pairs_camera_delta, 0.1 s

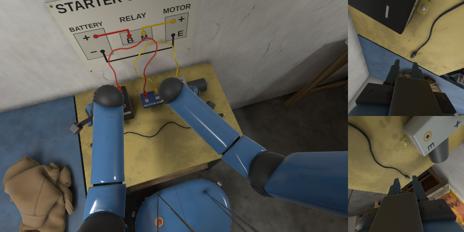R 95 -29 751, 46 19 87, 17 -98 12, 35. L -278 46 702, -47 41 78, 51 85 -14, 35. Base. Camera 767, 2 -39 -92

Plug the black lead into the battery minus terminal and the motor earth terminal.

R: position x=+39 y=-2 z=+5 rotation rx=-5.8 ry=+6.3 rz=-12.0 | L: position x=-10 y=+15 z=+4 rotation rx=-8.3 ry=-4.7 rz=+8.3
